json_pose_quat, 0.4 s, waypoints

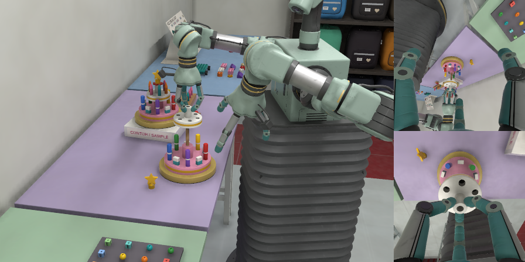R 423 -17 246, 0 0 -100, -73 -68 0, 18, tips 0 -15 146, 15 9 146, -16 9 146. L 323 380 341, 17 -39 -91, 61 76 -22, 142, tips 0 82 147, 71 -41 147, -71 -41 147. Base. Camera 511 1413 831, -8 -90 -43, -100 8 1
{"right": {"position": [0.423, -0.017, 0.246], "rotation": [0.002, -0.917, 0.398, -0.001], "gripper": 0.018, "thumb": [0.000, -0.015, 0.146], "index": [0.015, 0.009, 0.146], "middle": [-0.016, 0.009, 0.146]}, "left": {"position": [0.323, 0.380, 0.341], "rotation": [0.144, 0.306, 0.927, -0.164], "gripper": 0.142, "thumb": [0.000, 0.082, 0.147], "index": [0.071, -0.041, 0.147], "middle": [-0.071, -0.041, 0.147]}, "base": [0.000, 0.000, 0.000]}

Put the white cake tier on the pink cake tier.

{"right": {"position": [0.425, -0.016, 0.230], "rotation": [-0.003, -0.922, 0.386, 0.007], "gripper": 0.003, "thumb": [-0.001, 0.004, 0.136], "index": [-0.009, -0.002, 0.131], "middle": [0.012, -0.007, 0.125]}, "left": {"position": [0.324, 0.380, 0.341]}, "base": [0.000, 0.000, -0.001]}
